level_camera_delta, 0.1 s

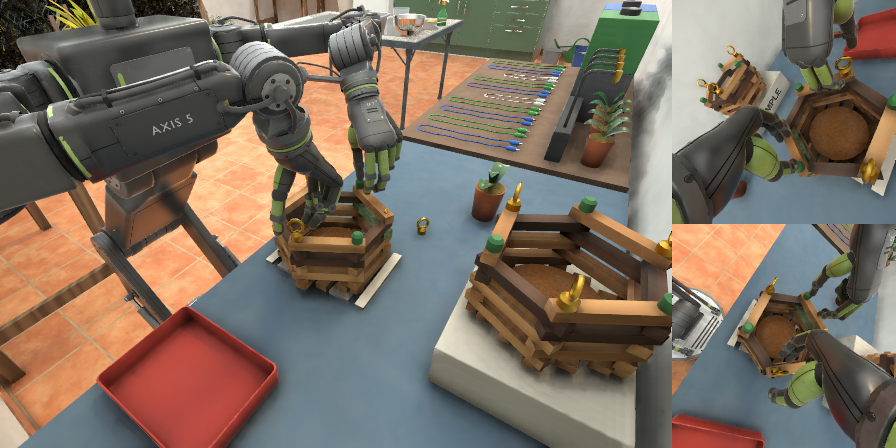R -71 331 426, -23 94 -26, 61 35 71, 50, tips 15 14 125, 23 79 125, 6 79 125, -10 40 66, -21 39 60. L 45 335 552, -1 100 0, -37 0 93, 34, tips 15 -22 125, 24 -71 125, 6 -71 125, -10 -40 66, -21 -39 59. Base. Camera 482, -2 62 78, 100 3 0

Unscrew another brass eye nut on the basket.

R501501499500558499501t500500500i500500500m500500500r500500500l500500500 L500506501500500500499t501499500i500500500m500500500l500500500 B500500500
